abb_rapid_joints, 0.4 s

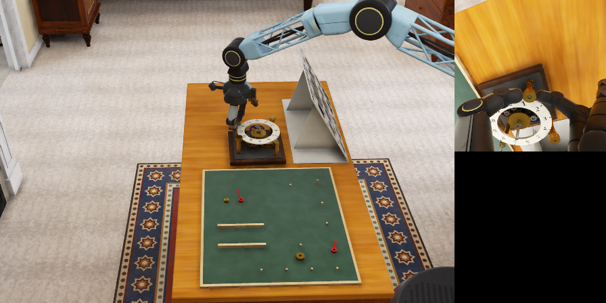R joints 15 67 3 55 -4 59 85, 917 -211 86, 0 0 -100, -12 -99 0, 22, tips 0 -25 158, 30 125 157, 0 20 161, -30 125 157. Torso joints 605. Camera 600 1388 1205, 17 -78 -61, -98 -21 -1
MoveAbsJ [15.2,66.9,3.3,55.0,-3.6,58.6,84.8], vmax, fine, tool0;
g_MoveTo 21.8;
Set_thumb [0.0,-25.0,158.4];
Set_index [30.3,124.7,156.8];
Set_middle [0.0,20.1,160.6];
Set_ring [-30.3,124.6,157.0];
Set_torso [604.7];

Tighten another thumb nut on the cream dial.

g_MoveTo 3.6;
Set_thumb [0.0,-11.6,151.5];
Set_index [30.3,113.7,165.4];
Set_middle [0.0,0.4,149.4];
Set_ring [-30.3,113.8,165.4];
